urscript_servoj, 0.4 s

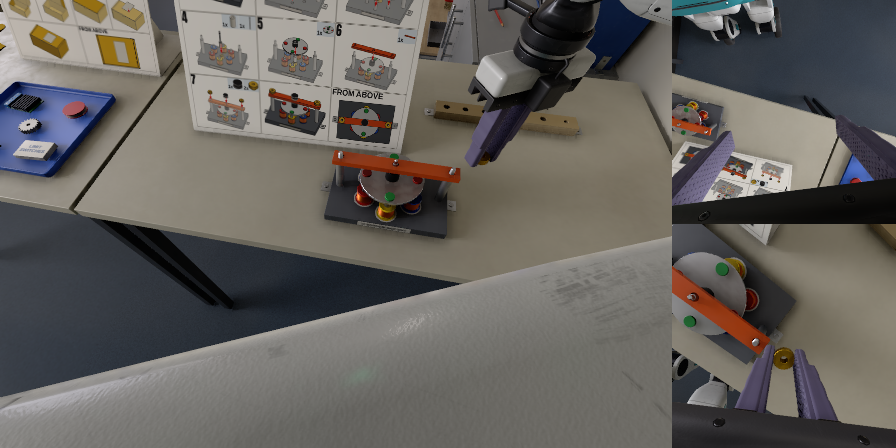R joints 85 68 -82 111 89 -94 -142, 417 -331 135, 0 0 -100, 9 -100 0, 24. L joints 144 31 -102 77 -48 115 -129, 397 190 483, 0 0 -100, 0 100 0, 128. Torso joints 409. Base. Head -14 60. Camera 135 -16 511, 49 -12 -87, -24 -97 0
servoj([1.4776, 1.1814, -1.4245, 1.9368, 1.5588, -1.6429, -2.4776]) # right
rq_move(207) # right
servoj([2.5049, 0.5461, -1.7862, 1.3456, -0.8348, 2.0118, -2.2582]) # left
rq_move(0) # left
set_torso([0.409])
set_base([0.000, 0.000, 0.0000])
set_head([-0.2374, 1.0471])

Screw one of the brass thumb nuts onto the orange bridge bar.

servoj([1.5108, 1.0952, -1.4624, 1.9696, 1.5657, -1.6288, -2.4959]) # right
rq_move(255) # right
servoj([2.5064, 0.5444, -1.7853, 1.3401, -0.8338, 2.0152, -2.2598]) # left
set_torso([0.407])
set_base([0.000, 0.000, -0.0001])
